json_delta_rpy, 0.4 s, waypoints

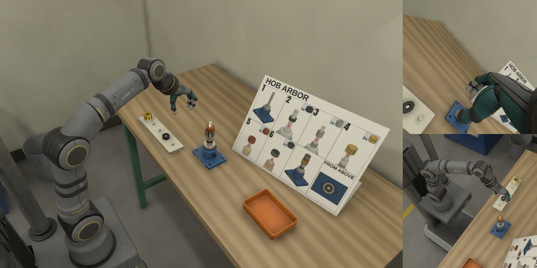R 486 114 183, 0 0 -100, 100 1 0, 44, tips 13 10 104, 20 67 105, 5 68 105. Base. Camera 60 -607 781, 44 62 -65, 82 -57 1

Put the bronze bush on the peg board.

{"arm": {"position": {"x": 41.9, "y": -75.0, "z": 18.0}, "rotation": {"roll": -0.1, "pitch": -0.1, "yaw": 0.0}, "thumb": {"thumb_x": 0.0, "thumb_y": -0.1, "thumb_z": 0.1}, "index": {"index_x": 0.0, "index_y": 0.2, "index_z": 0.0}, "middle": {"middle_x": 0.1, "middle_y": 0.6, "middle_z": -0.2}}}
